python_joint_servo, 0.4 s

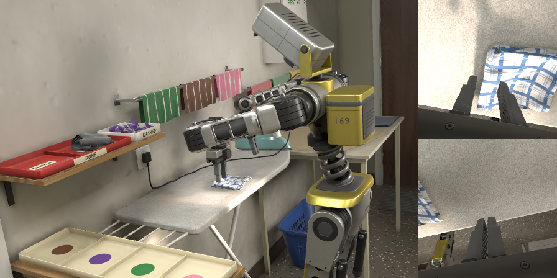R joints 86 49 -96 99 95 -88 -131, 412 -230 967, -21 0 -98, 1 -100 -1, 4. L joints 76 16 -90 88 76 -86 73, 438 16 931, 0 -1 -100, 1 -100 1, 32. Torso joints 482. Base. Camera -519 1483 1513, 55 -80 -24, -84 -54 -10
right.servo_j([1.495, 0.863, -1.684, 1.728, 1.658, -1.544, -2.291])
right.gripper.move(0.004)
left.servo_j([1.320, 0.281, -1.563, 1.540, 1.330, -1.496, 1.273])
left.gripper.move(0.032)
torso.move(0.482)
base.move(0.000, 0.000, 0.000)

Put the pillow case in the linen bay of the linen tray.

right.gripper.move(0.007)
left.servo_j([1.308, 0.259, -1.574, 1.497, 1.322, -1.493, 1.255])
